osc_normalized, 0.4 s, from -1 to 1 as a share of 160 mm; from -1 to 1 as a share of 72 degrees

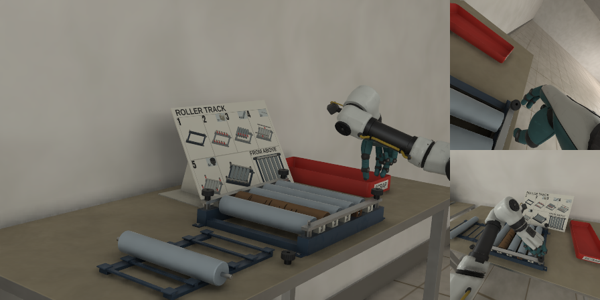R 420 -562 142, 0 0 -100, -36 -93 0, 50, tips 15 14 124, 24 79 125, 6 79 125, -10 40 66, -21 39 60. Base. Camera 101 1214 532, 38 -90 -19, -92 -40 5

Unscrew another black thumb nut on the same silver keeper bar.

[-0.051, -0.216, -0.031, 0.005, 0.002, -0.257, -0.03, 0.000, 0.000, 0.000, 0.000, 0.000, 0.000, 0.000, 0.000, 0.000, 0.000, 0.000, 0.000, 0.000, 0.000, 0.000, 0.000, 0.000, 0.000]
